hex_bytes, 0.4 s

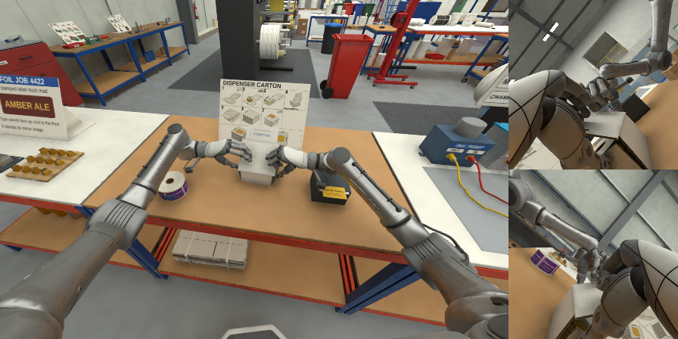R 49 480 508, -70 68 22, -68 -73 8, 44, tips 8 -14 132, 23 45 69, 7 47 80, -11 43 71. L -42 478 539, 80 59 1, -58 79 20, 67, tips 11 -3 134, 24 -86 135, 7 -86 135, -7 -84 134. Base. Camera 1430, 0 69 72, 100 0 0

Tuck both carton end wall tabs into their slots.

7F482D8268008008009748008008008008008008008008008008008008077FE8138008008006B38067A27F8800800800800800800800800800800800800
